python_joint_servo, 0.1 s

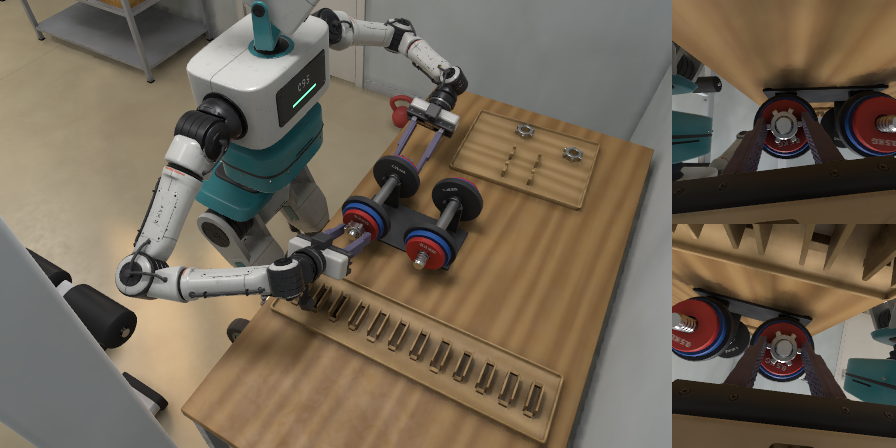R joints 3 60 -3 116 121 -71 107, 371 -173 86, 7 90 -42, -99 2 -11, 55. L joints 35 62 -42 112 -55 62 -60, 379 101 84, -7 -90 -43, 99 -2 -12, 55. Torso joints 319. Base. Camera 713 -831 988, -33 56 -76, 87 49 -1
right.servo_j([0.046, 1.056, -0.054, 2.019, 2.104, -1.231, 1.876])
right.gripper.move(0.055)
left.servo_j([0.616, 1.078, -0.731, 1.960, -0.957, 1.088, -1.055])
left.gripper.move(0.055)
torso.move(0.319)
base.move(0.000, 0.000, 0.000)

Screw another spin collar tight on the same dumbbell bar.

right.servo_j([0.158, 1.059, -0.152, 1.958, 2.139, -1.290, 1.998])
right.gripper.move(0.046)
left.servo_j([0.552, 1.114, -0.687, 2.019, -0.979, 1.011, -1.187])
left.gripper.move(0.046)
